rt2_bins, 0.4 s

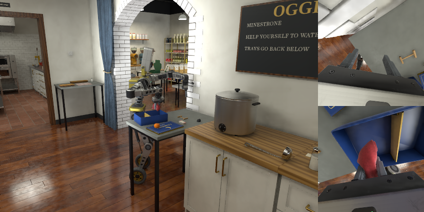R 220 -323 135, -13 22 -97, -84 -54 -1, 26. L 520 52 193, 9 0 -100, 1 -100 0, 73. Base. Camera 469 -2540 743, -10 96 -25, 99 10 0

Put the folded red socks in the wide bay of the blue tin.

0 124 125 128 128 128 128 195 128 128 128 128 128 128 92 128 128 128
